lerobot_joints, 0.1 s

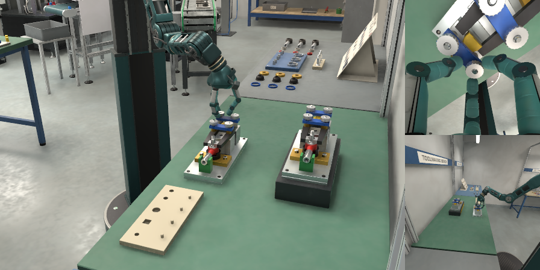R joints -7 30 73 33 -80 122, 569 117 131, 0 -1 -100, -42 -91 1, 33, tips 0 -25 152, 21 12 152, -21 12 152. Torso joints 838. Base. Camera 1832 -442 699, -84 33 -43, 37 93 -2
{"j1.pos": -6.9, "j2.pos": 29.5, "j3.pos": 72.5, "j4.pos": 33.1, "j5.pos": -80.3, "j6.pos": 122.0, "grip.pos": 22, "thumb_x.pos": 0.0, "thumb_y.pos": -24.7, "thumb_z.pos": 152.2, "index_x.pos": 21.2, "index_y.pos": 12.2, "index_z.pos": 152.3, "middle_x.pos": -21.2, "middle_y.pos": 12.2, "middle_z.pos": 152.3, "t1.pos": 837.8, "forward.pos": 0.0, "left.pos": 0.0, "turn_left.pos": 0.0}

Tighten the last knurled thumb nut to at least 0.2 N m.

{"j1.pos": -5.6, "j2.pos": 35.3, "j3.pos": 62.1, "j4.pos": 39.4, "j5.pos": -93.0, "j6.pos": 97.8, "grip.pos": 22, "thumb_x.pos": 0.0, "thumb_y.pos": -25.1, "thumb_z.pos": 152.2, "index_x.pos": 21.6, "index_y.pos": 12.4, "index_z.pos": 152.3, "middle_x.pos": -21.6, "middle_y.pos": 12.3, "middle_z.pos": 152.4, "t1.pos": 837.8, "forward.pos": 0.0, "left.pos": 0.0, "turn_left.pos": 0.0}
